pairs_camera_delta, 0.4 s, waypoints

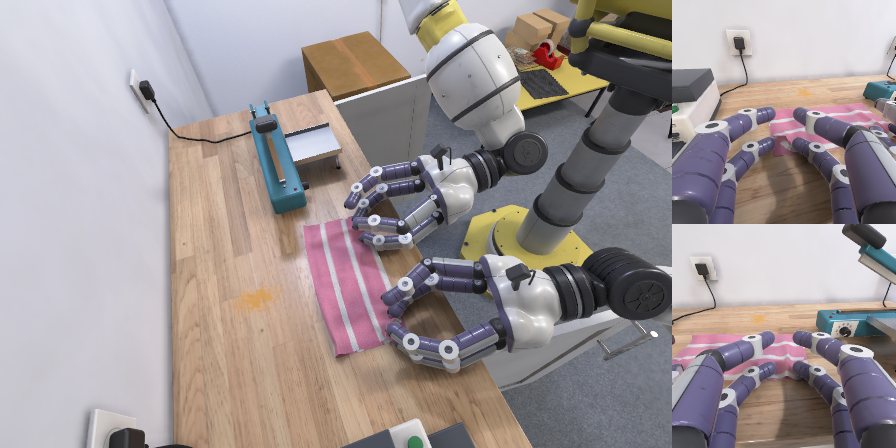R 56 -10 711, -92 38 11, -25 -76 60, 29, tips 30 -27 235, 29 27 235, -29 27 235, -29 -27 234. L 111 164 574, -95 23 23, -5 -80 60, 28, tips 29 27 234, 29 -27 235, -29 -27 235, -29 28 235. Camera 1469, -8 -60 -79

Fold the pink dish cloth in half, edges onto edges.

R: position x=+3 y=-14 z=-17 rotation rx=+0.3 ry=+0.4 rz=-0.2 grip=-1 thumb thumb_x=+0 thumb_y=-1 thumb_z=+0 index index_x=+0 index_y=+0 index_z=+0 middle middle_x=+0 middle_y=+0 middle_z=+0 ring ring_x=+0 ring_y=-1 ring_z=+0 | L: position x=+5 y=-12 z=-16 rotation rx=-0.3 ry=+0.2 rz=-0.3 grip=+1 thumb thumb_x=+0 thumb_y=+0 thumb_z=+0 index index_x=+0 index_y=+0 index_z=+0 middle middle_x=+0 middle_y=+0 middle_z=+0 ring ring_x=+0 ring_y=-2 ring_z=+0
